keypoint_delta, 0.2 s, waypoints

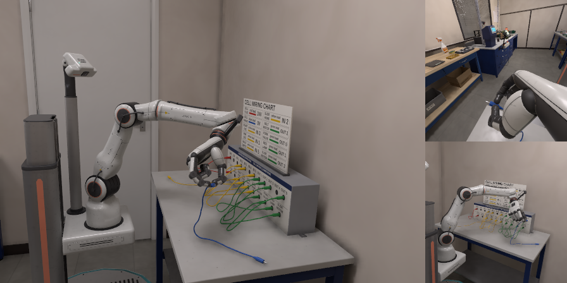R 10 342 937, 25 78 -58, -91 0 -40, 0, tips 26 53 154, 27 78 157, 9 64 89, -14 62 79, -31 60 72. Base. Camera 573, 1 20 98, 100 -4 0

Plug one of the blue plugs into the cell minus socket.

R493453500516489496517489494t504518490i503484490m500500500r500500500l501500500
